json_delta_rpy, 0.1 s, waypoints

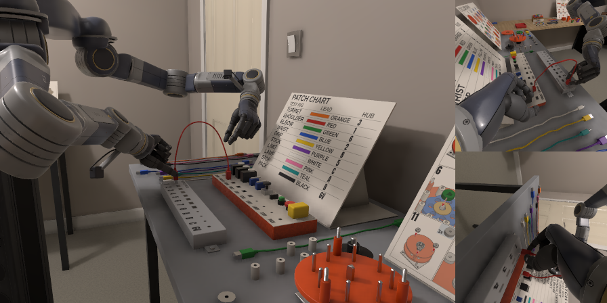R 329 10 62, 73 27 -63, -35 94 0, 2, tips 15 35 124, 16 58 126, 6 45 63, -10 43 56, -22 42 51. L 480 137 125, -54 -20 -82, -35 94 0, 11, tips 15 -28 124, 15 -65 125, 6 -43 74, -10 -40 66, -21 -39 59. Base. Camera 474 -865 316, 0 98 -22, 100 0 0

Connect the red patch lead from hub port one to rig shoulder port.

{"right": {"position": {"x": 0.9, "y": -0.9, "z": -2.4}, "rotation": {"roll": -0.5, "pitch": 1.0, "yaw": -0.1}, "grip": 0.01, "thumb": {"thumb_x": 4.0, "thumb_y": 27.1, "thumb_z": -11.0}, "index": {"index_x": 5.0, "index_y": -27.1, "index_z": -13.0}, "middle": {"middle_x": 0.0, "middle_y": 0.0, "middle_z": -0.1}, "ring": {"ring_x": -0.4, "ring_y": -0.5, "ring_z": 0.5}, "little": {"little_x": 0.6, "little_y": -0.1, "little_z": 0.8}}, "left": {"position": {"x": 0.1, "y": 0.2, "z": 0.0}, "grip": 0.12, "thumb": {"thumb_x": -0.1, "thumb_y": -0.1, "thumb_z": 0.0}, "index": {"index_x": 0.6, "index_y": -0.3, "index_z": -0.1}, "middle": {"middle_x": 0.3, "middle_y": -0.3, "middle_z": -0.3}, "ring": {"ring_x": -0.1, "ring_y": -0.8, "ring_z": -1.0}, "little": {"little_x": -0.1, "little_y": -0.1, "little_z": 0.1}}, "base": {"forward": 0.1, "left": -0.1, "turn_left": 0.0}}
